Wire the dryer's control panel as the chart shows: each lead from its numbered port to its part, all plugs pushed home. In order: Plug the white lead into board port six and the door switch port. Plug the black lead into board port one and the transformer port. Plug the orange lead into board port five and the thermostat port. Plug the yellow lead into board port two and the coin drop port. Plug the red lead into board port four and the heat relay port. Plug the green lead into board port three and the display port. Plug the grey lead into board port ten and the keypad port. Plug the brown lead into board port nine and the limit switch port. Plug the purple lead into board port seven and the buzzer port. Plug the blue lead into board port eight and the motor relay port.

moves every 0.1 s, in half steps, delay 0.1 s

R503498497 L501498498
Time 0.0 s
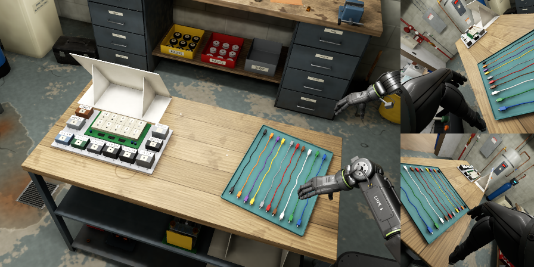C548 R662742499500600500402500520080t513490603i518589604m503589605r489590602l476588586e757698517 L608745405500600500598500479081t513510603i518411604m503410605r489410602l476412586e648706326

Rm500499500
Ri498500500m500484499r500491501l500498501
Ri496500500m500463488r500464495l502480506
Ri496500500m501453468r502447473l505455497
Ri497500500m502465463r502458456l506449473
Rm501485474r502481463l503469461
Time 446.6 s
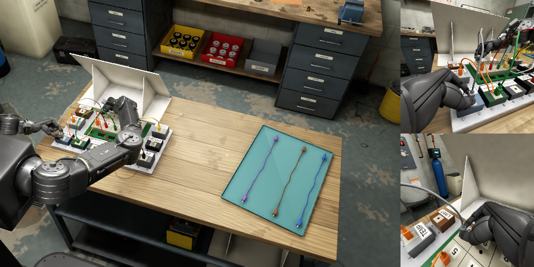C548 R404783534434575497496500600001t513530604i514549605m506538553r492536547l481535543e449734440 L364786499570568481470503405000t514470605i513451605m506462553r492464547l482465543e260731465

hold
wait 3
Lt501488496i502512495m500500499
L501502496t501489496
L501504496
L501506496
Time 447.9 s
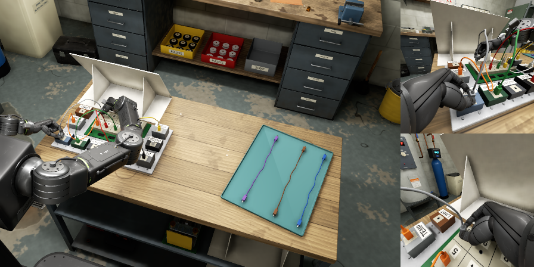C548 R404783534434575497496500600001t513530604i514549605m506538553r492536547l481535543e449734440 L364787499570568481470504405000t514470605i515451605m506462552r492464547l482465543e260732464

L501512497i503524488
L501514497
L499514496t501477490i504523489
L499514496
L501512496
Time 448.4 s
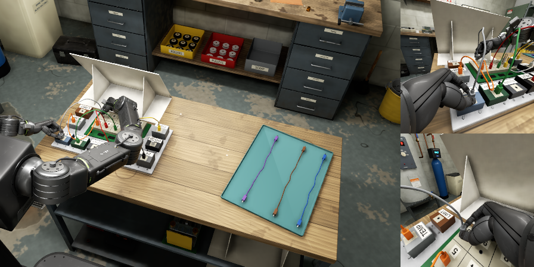C548 R404783534434575497496500600001t513530604i514549605m506538553r492536547l481535543e449734440 L364788499570568481470504405000t514469605i514451605m506462552r492464547l482465543e260732464

L500510494
L500510494
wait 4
L501506496
L501504496
L500500494t499478490
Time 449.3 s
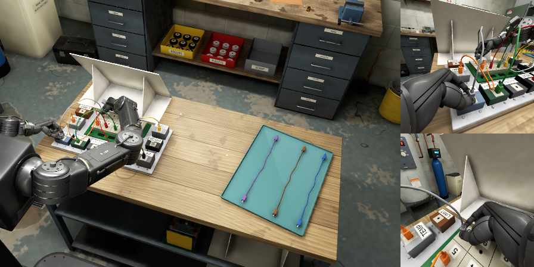C548 R404783534434575497496500600001t513530604i514549605m506538553r492536547l481535543e449734440 L364788499570568481470504405000t514469604i513451605m506462552r492464547l482465543e260733464

L500498494
L500494494
Rt500511496 L501492496
hold
hold
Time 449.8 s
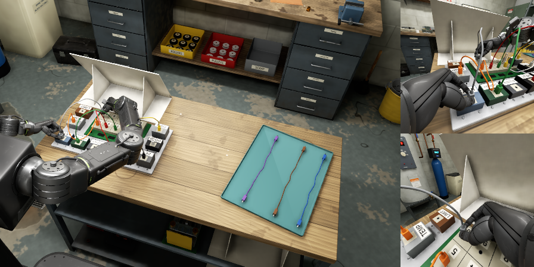C548 R404783534434575497496500600001t513530604i514549605m506538553r492536547l481535543e449734440 L364788499570569481470503405000t512469604i513451605m506462552r492464547l482465543e260732464

hold
L499496496
hold
hold
Lt504478491i505524488
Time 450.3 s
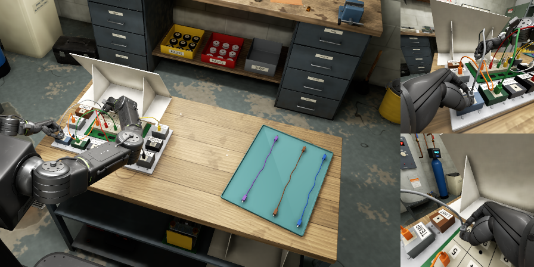C548 R404783534434575497496500600001t512530604i514549605m506538553r492536547l481535543e449734440 L364787499570569480470503405000t511469604i513451605m506462552r492464547l482465543e260732464

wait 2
R501500496501500502500
R501504496502500506500
R501508496504500511500
R501510496506500513500
R501510496506500511500
R501508496
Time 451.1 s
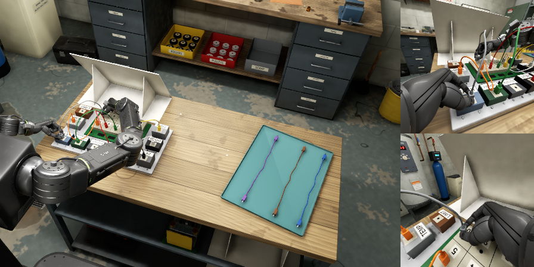C548 R404784534430572498496499600001t512530604i514549605m506538553r492536547l481535543e448737440 L364787499570569480470503405000t511469604i513451605m506462552r492464547l482465543e260732464

R501506496
R501504496
R501504496
R501506496 Lt505477490
R501506496
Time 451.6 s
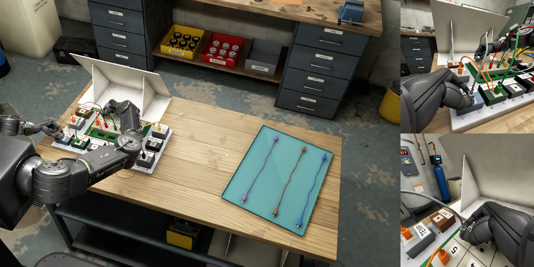C548 R404786534428570499496497600001t512530604i514549605m506538553r492536547l481535543e447739439 L364787499570569480470503405000t511469604i513451605m506462552r492464547l482465543e260732464

R501506496
Rt502514495i502487495
Rt502516494i502484494
R499498496t502519492i503481492 L499498498
Rt502521491i504479491
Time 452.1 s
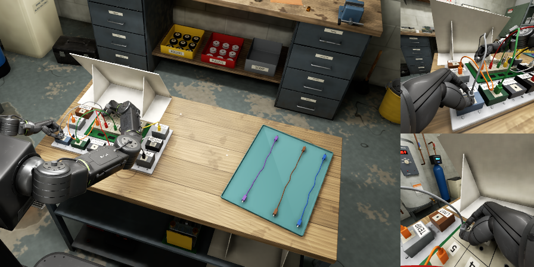C548 R404787534428570499496497600001t514530604i513549605m506538553r492536547l481535543e446739439 L364787499570569480470503405000t512469604i513451605m506462552r492464547l482465543e260732464

Rt502520491
hold
Ri504479490
hold
Rt502518493i504480491
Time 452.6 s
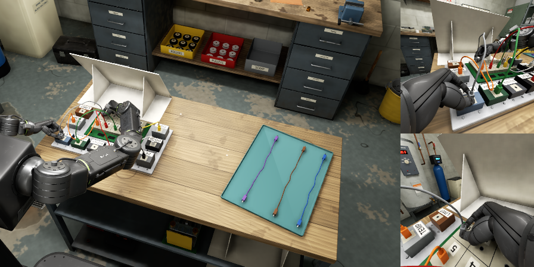C548 R404787534428570499496497600000t514531603i513549605m506538553r492536547l481535543e446739439 L364788499570569480470503405000t512469605i513451605m506462552r492464547l482465543e260732464

Rt500510497i502488496l500501499
R499500496t500509497i502489496
R499502496
R499504496t501513495i502487495
R499506496t501515494i503485494
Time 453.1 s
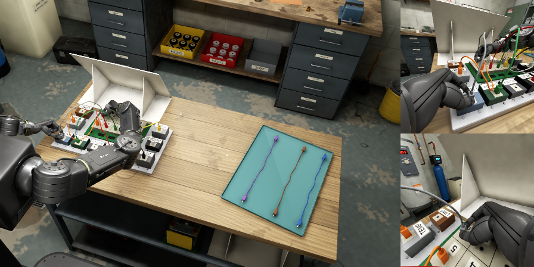C548 R404787534428570499496497600001t513530604i513549605m506538553r492536547l481536542e446739439 L364788499570569480470503405000t512469605i513451605m506462552r492464547l482465543e260732464

R498508494t501517493i503482492
R498508494t501519492i503480491
R499506496t501521491i500478489
R499506496i498478489
R499508496t502521491
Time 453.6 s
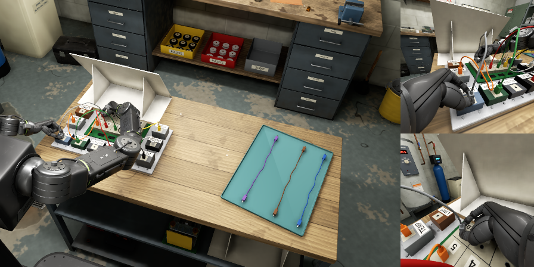C548 R404787533428570499496497600000t514531603i517549606m506538553r492536547l481536542e446740439 L364787499570569480470503405000t512469605i513451605m506462552r492464547l482465543e260732464

R501510496i502478489
R501512496500500500500
R500514494
R498514494
hold
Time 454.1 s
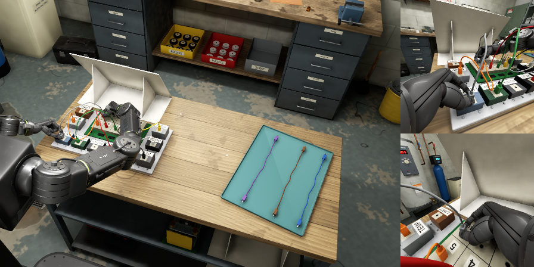C548 R404788533428569499496496600000t514530604i515549605m506538553r492536547l481536542e445740439 L364788499570569480470503405000t512469605i513451605m506462552r492464547l482465543e260732464

R498510494
Lt506477490i505523489
hold
hold
L501498497
R498508494
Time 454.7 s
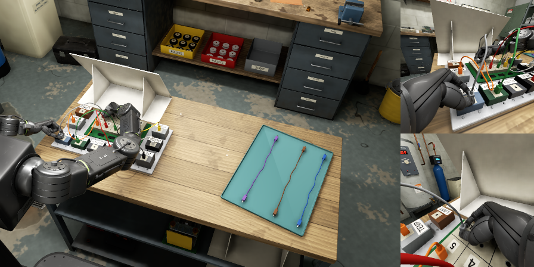C548 R404789533428569500496496600000t515531604i515549605m506538553r492536547l481536542e445741439 L364788499570569480470503405000t512469605i513451605m506462552r492464547l482465543e260732464

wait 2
R498506494
R499502496
R499498496
R499496496
R498494494
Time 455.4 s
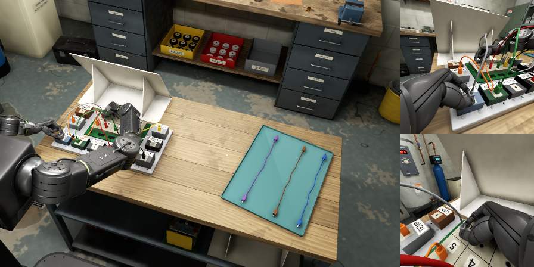C548 R404789534428569499496497600000t514531604i515549605m506538553r492536547l481536542e445740439 L364788499570569480470503405000t512469605i513451605m506462552r492464547l482465543e260732464

R498492494
R498492494
Rt502517493i503481492
Rt503520492i503479490 Lt504484493i503517493
R501494496t503521491i504478490 Lt504481492i504519492
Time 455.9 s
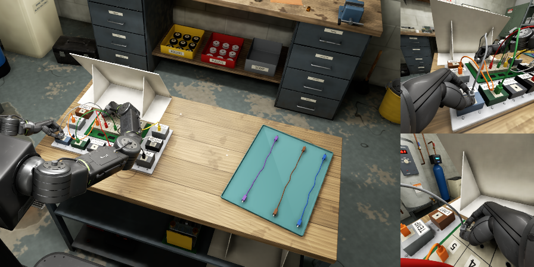C548 R404788533428569499496497600000t512531604i513549605m506538553r492536547l481536542e446740439 L364788499570569480470503405000t513469605i513451605m506462552r492464547l482465543e260732464

Lt504479491i504521490
Ri504478489 Lt504477490i505523489
hold
hold
Rt502511497i501488496 Lt502488496i502512496
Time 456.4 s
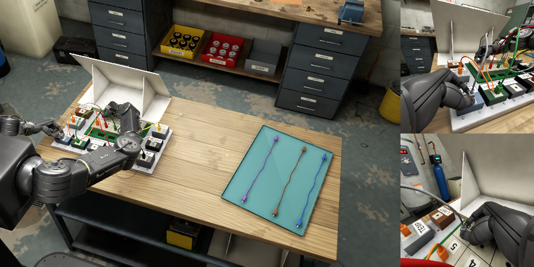C548 R404788533428569499496497600001t512530604i513549605m506538553r492536547l481536542e446740439 L364788499570569480470503405000t513469604i513451605m506462552r492464547l482465543e260732464

Rt501500500i501500500 Lt501500500i500501500
Rt501499500i501501500 Lt500501500i500499500
Rt501499500i501501500 Lt500502500i500499500
Rt500499500i500501500 Lt500502500i500499500
Rt500498500i500502500 Lt501503500i500498500
Rt500493500i499507499m500499503r500498502l500500502 Lt501508500i500493499m500502503r500501503l500500502
Ri499506499m500500505r500499503l501498504 Lt500507500m500501506l500501503
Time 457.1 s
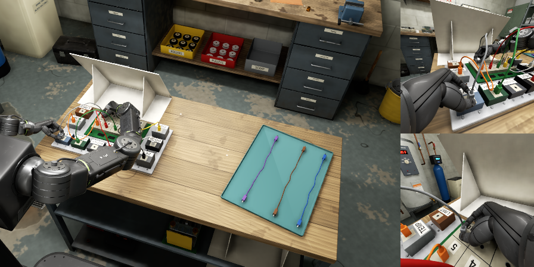C548 R404788533428569499496497600005t512527604i514553606m506538553r492536547l481536542e446740439 L364787499570569480470503405006t513473605i513447606m506463552r492464547l482465543e260732464

Ri499504500m499500505r500498505l501498505 Li500497500r500502504l501502504
Rm499500505r500500504l500499502 Lm499500505r500501504l501501504
Rt501499500m500499504r500500502l501499503 Li500501500m499500505r500500503l500500503
Rm500500502r500500502 Lm500500502r500499503l500500502
R501496497m500500502 L499496498m500500502r500500502
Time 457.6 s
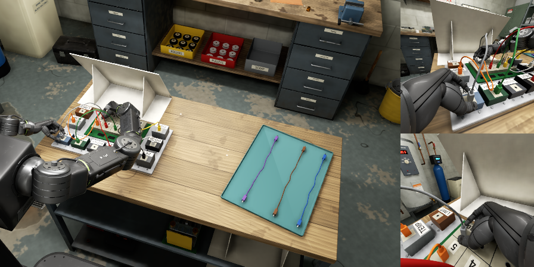C548 R404788533428569499496497600013t512521604i513558606m505537561r492535552l482533548e446740439 L364787499570569480470503405013t513479605i513442605m505464561r492466553l482467548e260732464

R503492497r500500502l500500502 L496492499m500499502r500501502l501501501
R506480498 L490484501
R511468496m500500501r500500501 L484474501l500500501
R515452495r500499501 L478458503
R518436490499502498500 L474442504501500502500
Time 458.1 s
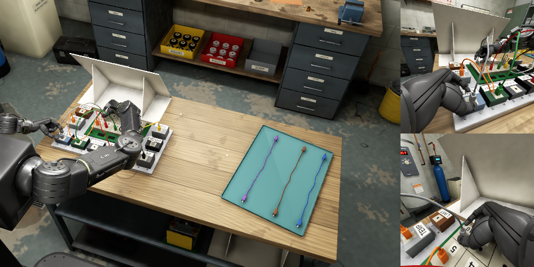C548 R405785533428570499496497600013t513521604i513558606m505537562r492534555l482533550e447739439 L363785499570569480470503405014t513479605i513442605m505463563r492466555l482467550e258730464

R514424485499504496500 L473430506502500506500
R510416480498506494500e557446486 L475424506502500508500
R507414475498506494500e556438485 L478422505501500510500
R504412474498506494500e552434486 L478422505502500512500
R508414472498508492500 L482424508502500514500
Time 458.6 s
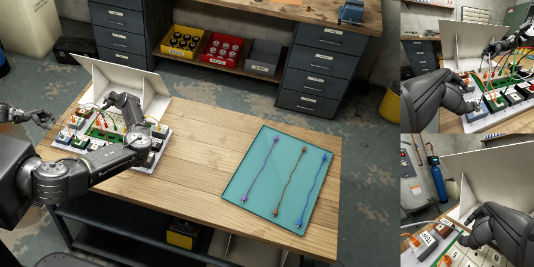C548 R408770531431572501499498600013t513521604i513558606m505537562r492534556l482533550e457730436 L357771501567572481470503405014t513479605i513442605m505463563r492466555l482467550e254719464

R518416469497510490500 L486426515502500514500
R528422464498512488500 L491428526502500514500
R539430458498512486500 L498430534505500515500
R547438456498512486500 L501434544505500515500e518456524
R553442456495514485500 L504438551503500516500e524458528
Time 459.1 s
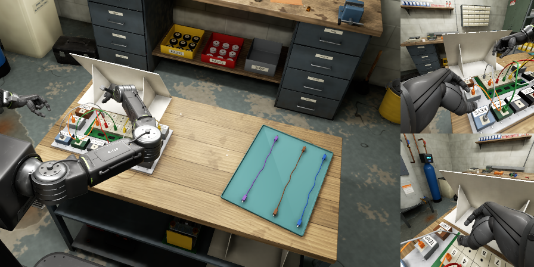C548 R412755525437577505507499600013t513521604i513558606m505537562r492534556l482533550e468717431 L355757506560578483471502404014t513479605i513442605m505463563r492466555l482467550e252709464

R557446455495514485500 L505442555503500516500
R559448454495516483500 L505444557503500516500
R561452454497516482500 L505444557505500515500
R563454453497516482500 L504446560505500515500
R563454453497516482500 L506446559505500515500
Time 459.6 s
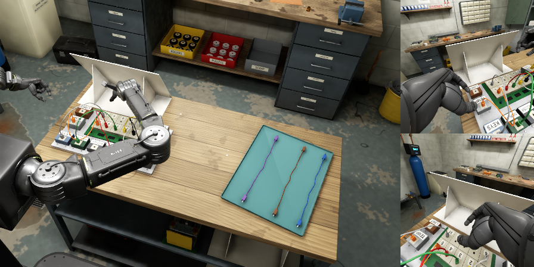C548 R424745516446584510517500598013t513521604i513558606m505537562r492534556l482533550e476707422 L355746517551585485470501405014t513479605i513442605m505463563r492466555l482467550e257702469

R561454454495516485500 L508446558505500515500
R555456455495514485500 L507448555504500513500
R549462462496512487500e515474466 L507456548504500511500
R538470469496508489500e511476474 L505466536503500510500
R526478477498506492500 L504474526
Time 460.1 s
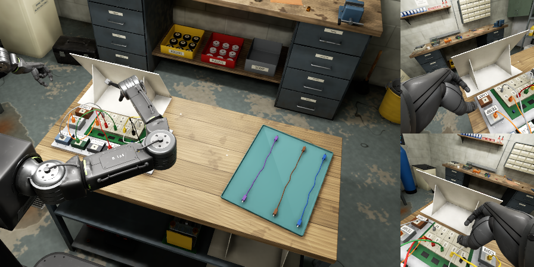C548 R436737508456589513527500596013t513521604i513558606m505537562r492534556l482533550e481702412 L356737529543589486470500405014t513479605i513442605m505463563r492466555l482467550e263697475

R517486486498504494500 L501482516501498504500
hold
R503496495
hold
hold
hold
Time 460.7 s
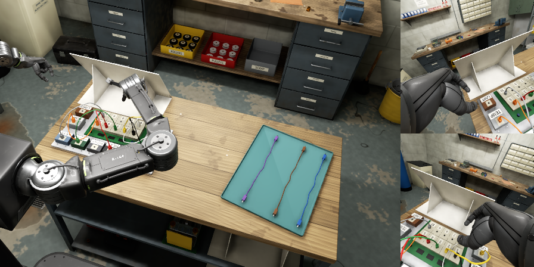C548 R439734506460591513530500595013t513521604i513558606m505537562r492534556l482533550e482699409 L357734532541590487470500404014t513479605i513442605m505463563r492466555l482467550e266695476

hold
hold
R497498499
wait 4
B500498500
B500493500
B499488500
B498484500
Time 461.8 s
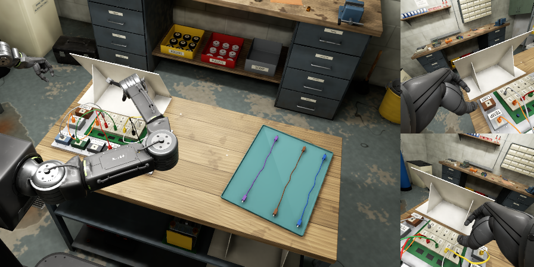C548 R440734506460591513530500596013t513521604i513558606m505537562r492534556l482533550e483699409 L358735531541590487471500404014t513479605i513442605m505463563r492466555l482467550e267695476

B498480500
B498475500
R501500497 B498470500
B498466500
B498462500
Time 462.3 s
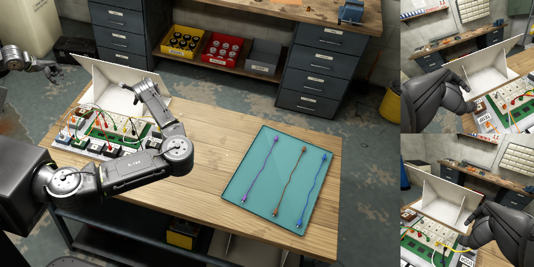C548 R452734501460591513530500596013t513521604i513558606m505537562r492534556l482533550e494699404 L370735526541590487471500404014t513479605i513442605m505463563r492466555l482467550e278695471

B497459500
B496455500
B496451499
B496447499
B496445500
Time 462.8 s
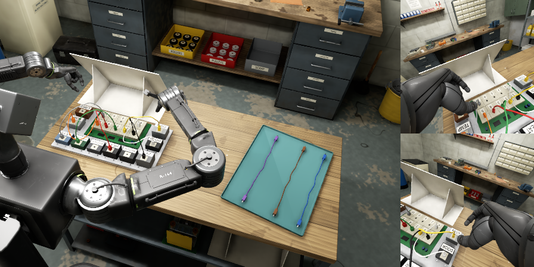C548 R475734492460591513530500595013t513521604i513558606m505537562r492534556l482533550e516699396 L393734517541590487470500404014t513479605i513442605m505463563r492466555l482467550e300695463

B496442500
B496439500
B496437500
B495435500
B495433500
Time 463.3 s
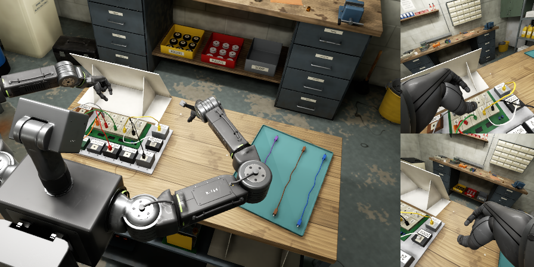C548 R506734480460591513530500595013t513521604i513558606m505537562r492534556l482533550e546699384 L425735505541590487470500404014t513479605i513442605m505463563r492466555l482467550e331695451

B495431500
B495430500
B495430499
B495430499
B495429500
